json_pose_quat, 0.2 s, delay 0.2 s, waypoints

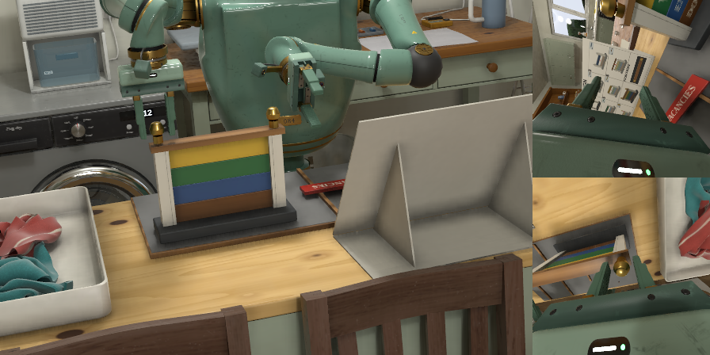R 640 -286 1081, 0 0 -100, 14 -99 0, 40. L 505 21 1057, 94 16 -31, -31 -5 -95, 69. Camera 2184 -195 1550, -93 6 -35, 9 99 -7
{"right": {"position": [0.640, -0.286, 1.081], "rotation": [0.000, -0.997, -0.072, 0.000], "gripper": 0.040}, "left": {"position": [0.505, 0.021, 1.057], "rotation": [0.448, -0.619, 0.522, -0.379], "gripper": 0.069}}

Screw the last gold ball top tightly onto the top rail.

{"right": {"position": [0.639, -0.287, 1.082], "rotation": [0.001, -0.998, -0.065, 0.001], "gripper": 0.033}, "left": {"rotation": [0.449, -0.618, 0.521, -0.382]}}
